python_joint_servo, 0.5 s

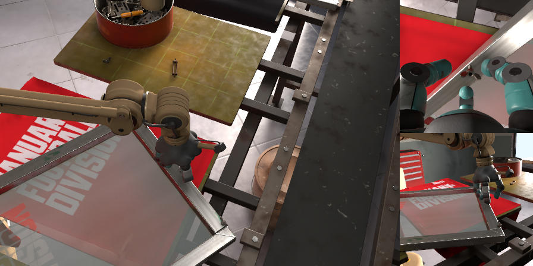R joints 23 80 98 0 84 130, 778 -323 61, 10 -4 -99, -89 -45 -7, 45, tips 0 -33 120, 29 17 120, -28 16 119. Torso joints 228. Camera 542 -850 1001, 27 52 -81, 92 -39 6
arm.servo_j([0.409, 1.388, 1.711, 0.002, 1.460, 2.265])
arm.gripper.move(0.045)
arm.move_thumb(0.000, -0.033, 0.120)
arm.move_index(0.029, 0.017, 0.120)
arm.move_middle(-0.028, 0.016, 0.119)
torso.move(0.228)

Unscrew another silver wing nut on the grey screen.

arm.servo_j([0.412, 1.388, 1.711, 0.001, 1.460, 2.371])
arm.gripper.move(0.018)
arm.move_thumb(0.000, -0.021, 0.120)
arm.move_index(0.016, 0.009, 0.121)
arm.move_middle(-0.015, 0.009, 0.123)
